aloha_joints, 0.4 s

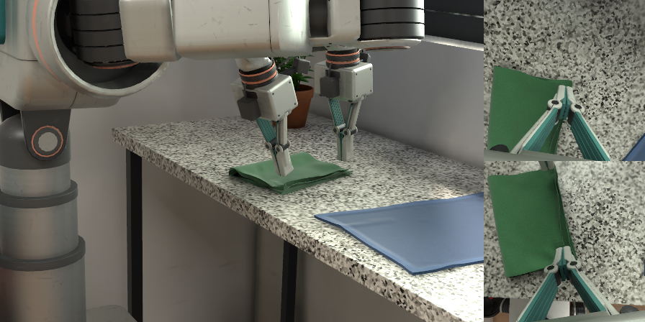R joints 99 40 -105 137 -144 93 -119, 443 -148 47, 37 8 -93, 21 -98 0, 0. L joints 86 -15 -82 49 108 -111 112, 614 -112 46, 13 3 -99, 23 -97 0, 0. Torso joints 275. Camera -355 -1319 443, 50 82 -26, 86 -51 3
[1.496, -0.256, -1.437, 0.862, 1.876, -1.937, 1.960, 0.00, 1.730, 0.697, -1.831, 2.391, -2.518, 1.624, -2.070, 0.00, 0.275]

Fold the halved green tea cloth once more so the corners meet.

[1.584, -0.092, -1.417, 1.116, 2.040, -2.069, 2.111, 0.25, 1.811, 0.744, -1.754, 2.413, -2.395, 1.666, -2.144, 0.25, 0.274]
